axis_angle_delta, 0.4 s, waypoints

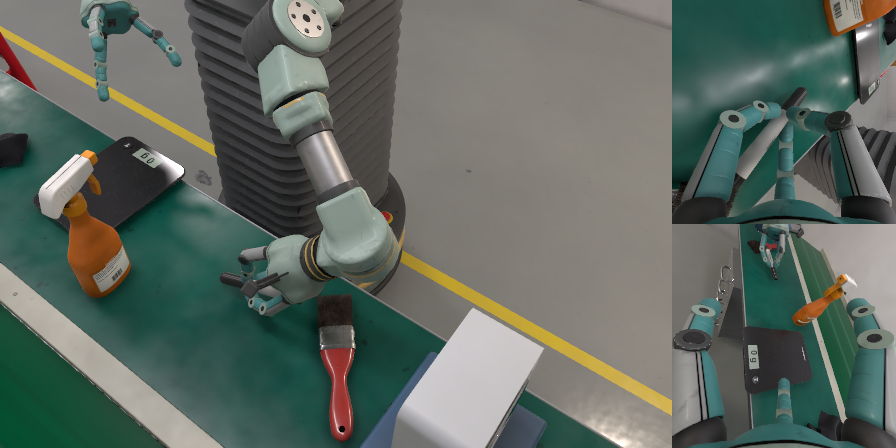R 431 -21 189, 45 79 -42, 89 -45 12, 142, tips 0 -82 147, 71 41 147, -71 41 147. L 562 365 41, 17 -67 -72, 18 -70 69, 12, tips 0 12 144, 14 -5 146, -14 -5 146. Camera 909 780 774, -53 -40 -75, -60 80 0

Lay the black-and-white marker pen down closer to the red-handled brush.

right rotation: 0.08 -0.99 -0.10 0.1
left position: -1.5 1.1 -1.5; rotation: 0.00 0.01 -1.00 13.7; gripper: 0.0; thumb: 0.0 -0.2 -0.1; index: -1.1 0.3 -0.5; middle: 1.1 0.3 -0.5
